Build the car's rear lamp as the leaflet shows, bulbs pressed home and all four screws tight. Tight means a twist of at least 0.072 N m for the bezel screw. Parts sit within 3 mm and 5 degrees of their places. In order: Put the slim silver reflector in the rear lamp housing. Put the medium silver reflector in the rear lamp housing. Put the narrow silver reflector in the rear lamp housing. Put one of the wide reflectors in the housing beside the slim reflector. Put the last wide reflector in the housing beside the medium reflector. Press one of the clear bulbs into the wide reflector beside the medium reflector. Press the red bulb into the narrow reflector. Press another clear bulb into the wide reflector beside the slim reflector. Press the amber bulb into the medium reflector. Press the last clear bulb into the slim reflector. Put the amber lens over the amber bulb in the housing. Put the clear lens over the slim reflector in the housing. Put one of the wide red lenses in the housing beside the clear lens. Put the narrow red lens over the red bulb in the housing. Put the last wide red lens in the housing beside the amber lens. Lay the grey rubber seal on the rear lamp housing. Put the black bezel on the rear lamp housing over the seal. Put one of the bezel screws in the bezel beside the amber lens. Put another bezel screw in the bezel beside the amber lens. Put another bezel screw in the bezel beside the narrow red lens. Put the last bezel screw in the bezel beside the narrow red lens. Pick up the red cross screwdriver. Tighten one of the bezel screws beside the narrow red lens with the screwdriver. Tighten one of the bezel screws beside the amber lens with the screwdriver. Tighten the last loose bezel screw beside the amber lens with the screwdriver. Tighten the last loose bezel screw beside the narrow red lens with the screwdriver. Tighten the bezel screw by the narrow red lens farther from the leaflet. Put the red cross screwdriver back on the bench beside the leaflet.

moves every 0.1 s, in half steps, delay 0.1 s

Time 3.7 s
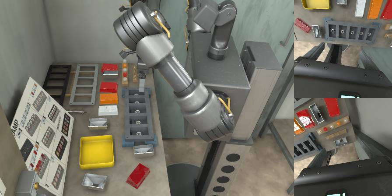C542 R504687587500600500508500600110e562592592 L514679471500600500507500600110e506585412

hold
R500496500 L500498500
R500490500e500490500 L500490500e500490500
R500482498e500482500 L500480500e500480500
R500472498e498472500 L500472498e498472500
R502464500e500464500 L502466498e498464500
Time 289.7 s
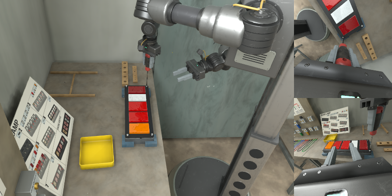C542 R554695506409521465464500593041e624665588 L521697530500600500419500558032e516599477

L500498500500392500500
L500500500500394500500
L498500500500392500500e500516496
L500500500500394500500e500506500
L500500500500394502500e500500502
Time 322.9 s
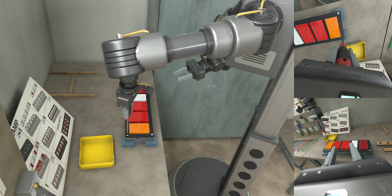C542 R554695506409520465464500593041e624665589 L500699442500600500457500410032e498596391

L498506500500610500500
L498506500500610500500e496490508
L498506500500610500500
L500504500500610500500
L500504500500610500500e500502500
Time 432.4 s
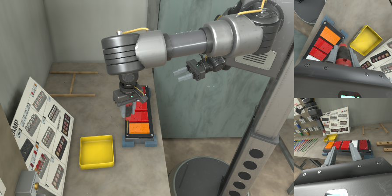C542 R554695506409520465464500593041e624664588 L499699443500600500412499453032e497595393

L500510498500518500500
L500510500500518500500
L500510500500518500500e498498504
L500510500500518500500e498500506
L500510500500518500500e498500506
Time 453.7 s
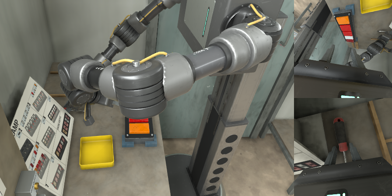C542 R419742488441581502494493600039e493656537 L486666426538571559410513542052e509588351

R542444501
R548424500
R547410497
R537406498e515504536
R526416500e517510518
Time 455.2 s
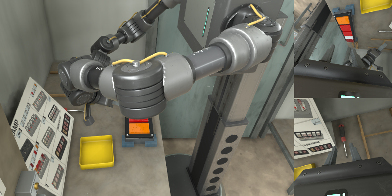C542 R434708488441581502494493600039e501661553 L486666426538571559410513542052e509588351

hold
hold
hold
hold
hold
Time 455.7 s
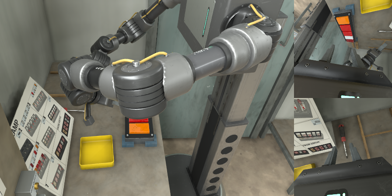C542 R434708488441581503494493600039e501661553 L486666426538571559410513542052e509588351

done
